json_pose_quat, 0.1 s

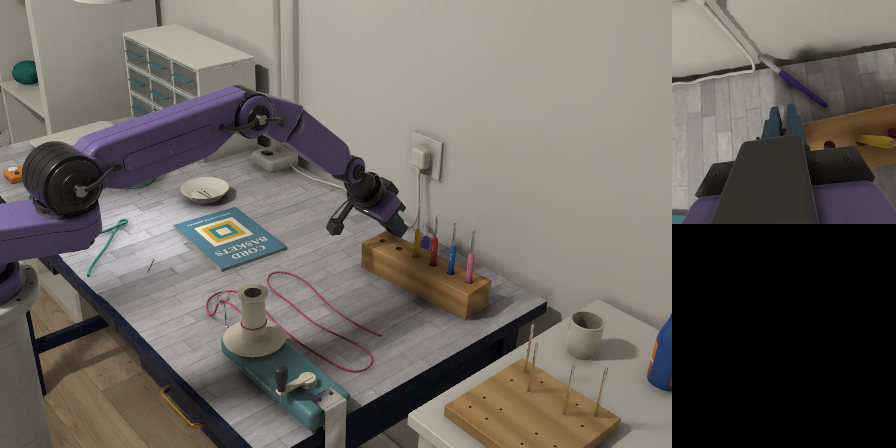R 772 -8 62, 63 2 -78, 4 -100 0, 11. Camera -197 -964 813, 57 67 -48, 77 -64 2
{"arm": {"position": [0.772, -0.008, 0.062], "rotation": [0.006, -0.943, -0.018, -0.332], "gripper": 0.011}}

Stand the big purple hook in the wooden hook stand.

{"arm": {"position": [0.756, -0.006, 0.061], "rotation": [0.005, -0.949, -0.018, -0.314]}}
